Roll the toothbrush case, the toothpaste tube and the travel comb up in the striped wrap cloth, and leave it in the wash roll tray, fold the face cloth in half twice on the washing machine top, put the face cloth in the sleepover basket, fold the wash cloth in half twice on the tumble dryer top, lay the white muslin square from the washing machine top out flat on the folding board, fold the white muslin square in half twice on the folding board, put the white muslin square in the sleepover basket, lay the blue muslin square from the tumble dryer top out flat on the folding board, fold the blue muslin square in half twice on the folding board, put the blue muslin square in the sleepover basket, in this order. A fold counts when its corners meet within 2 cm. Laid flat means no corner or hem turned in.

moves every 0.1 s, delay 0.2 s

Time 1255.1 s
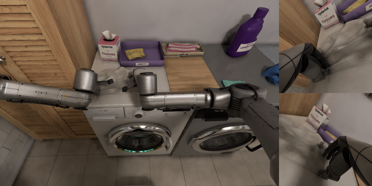C549 R497630379496596528486472595040t514523634i525579635m507578635r489579632e589589319 L445632367499600505537505407000t518454632i525440634m506441634r489443631e375558307 E500549

R498502499498491499500 Lt500488495
R499502499497491500500 Lt500488495
R499502499498491500500 Lt500488495
R499502499498491500500 Lt500488495
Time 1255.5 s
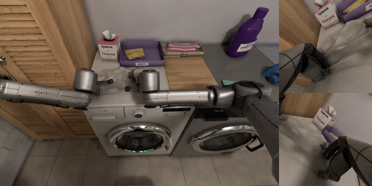C549 R496630378495597524474476594041t514522634i525579635m507578635r489579632e591587319 L444632367499600505537505407000t518454632i525440634m506441634r489443631e375558307 E500549

R499502499497492499500t499496500 Lt500488495
R499502500496493499500 Lt500488495
R499502500495495498500t499497500 Lt500488495
R499503500493497497500 Lt500488495
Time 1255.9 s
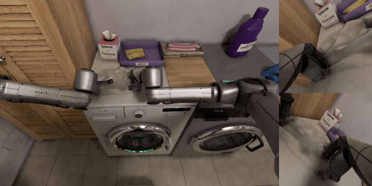C549 R495630378493598519463480591041t514521634i525579635m507578635r489579632e594584320 L444632367499600505537505407000t518454632i525440634m506441634r489443631e375558307 E500549

R500503500492498497500 Lt500488495
R500502501492498497500t500498501 Lt500488495
R500502501493499497500t499497501 Lt500488495
R500501501495499497500t500503500i500497500m500499500r500496500 Lt500488495
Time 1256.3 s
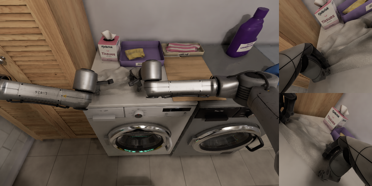C549 R495631378497600508458491590041t514522634i525579635m507578635r489579632e592579322 L445632366499600505537505407000t518454632i525440634m506441634r489443631e375558307 E500549

Rt500508499i500495499m500498500r500494500 Lt500488495
R501500500500500500500t500507499r500494500 Lt500488495
Rt500504500m500498500r500496500 Lt500488495
Rr500497500 Lt500488495
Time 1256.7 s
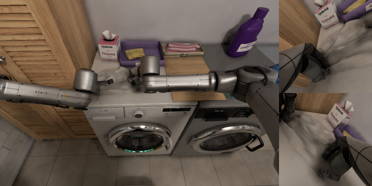C549 R495632378500600502457499590034t514526634i525575635m507577635r489574632e590575324 L445632366499600505537505407000t518454632i525440634m506441634r489443631e375558307 E500549

Rt499499500i500500501 Lt500488495
Rm500499500r500498500 Lt500488495
R501501499r500498500 Lt500488495
R501502499i500499500m500499500 Lt500488495
Lt500488495
R500503499 Lt500488495
Lt500488495
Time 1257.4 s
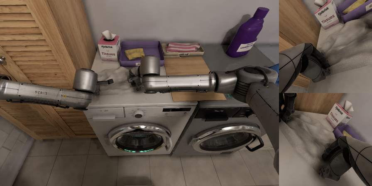C549 R495632378499600502457498590031t515527633i525574635m507575635r489569631e590576324 L444632366499600505537505407000t518454632i525440634m506441634r489443631e375558307 E500549

Rt500499501 Lt500488495
Lt500488495
Lt500488495
Rm500499500r500499500 Lt500488495
Lt500488495
R501503499 Lt500488495
Lt500488495
Rt500499500 Lt500488495
Ri500499500 Lt500488495
Lt500488495
R500503499499500500500 Lt500488495
R500503500498500499500 Lt500488495
Lt500488495
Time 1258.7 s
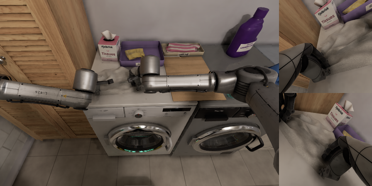C549 R495632378500600502457498590030t515527634i525572635m507574635r489568631e590575324 L444632367499600505537505407000t518454632i525440634m506441634r489443631e375558307 E500549

Lt500488495
R501503498 Lt500488495
Lt500488495
Lt500488495
Lt500488495
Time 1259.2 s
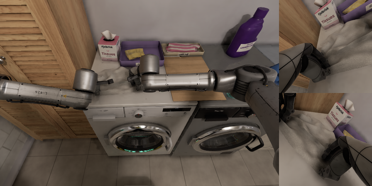C549 R495632379500600500457500590030t515527634i525572635m507573635r489568631e590575325 L444632367499600505537505407000t518454632i525440634m506441634r489443631e375558307 E500549

Lt500488495
Lt500488495
Lt500488495
Lt500488495
Lt500488495
R501503498500500500500 Lt500488495
Lt500488495
R501504498500500500500 Lt500488495
Lt500488495
R501503499500500500500 Lt500488495
Lt500488495
Lt500488495
Lt500488495
Lt500488495
Lt500488495
Lt500488495
Lt500488495
R501504498 Lt500488495
Ri500502500r500502500 Lt500488495
R501503498m500501500r500505500 Lt500488495
R502503497i500503500m500502500r500507500 Lt500488495
R502503497501500501500t500500501i500501500m500500501r500504500 Lt500488495
